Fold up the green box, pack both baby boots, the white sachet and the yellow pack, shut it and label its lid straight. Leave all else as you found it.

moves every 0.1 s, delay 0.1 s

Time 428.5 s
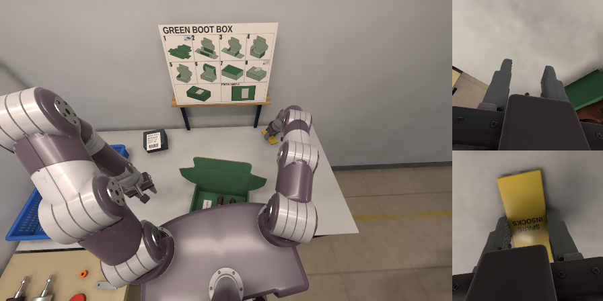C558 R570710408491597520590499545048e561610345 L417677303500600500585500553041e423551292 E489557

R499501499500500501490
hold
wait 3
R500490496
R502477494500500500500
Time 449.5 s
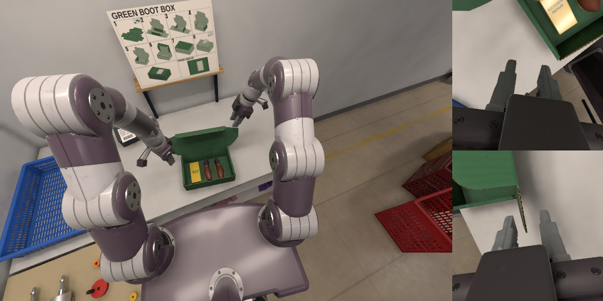C558 R510649381465594498477493597032e536556325 L438658336501600505579503439030e443544292 E489557

L491481530505530495500
L492487538508527489500
L494493540509524486500
L495496537508520486500
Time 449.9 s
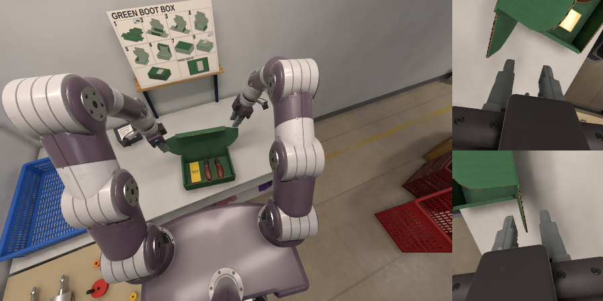C558 R510649381465594498477493597032e535556325 L434650349511599510546504411034e438546294 E489557

L497498529507515489500
L498498520505510492500
L499498510504505495503
L500499503502502498500
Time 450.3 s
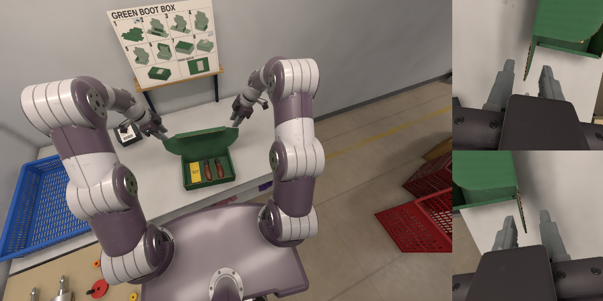C558 R510649381465594498477493597032e536556325 L432649362530595513524506403034e432553300 E489557

L501500499501500499496
hold
L500499499
hold
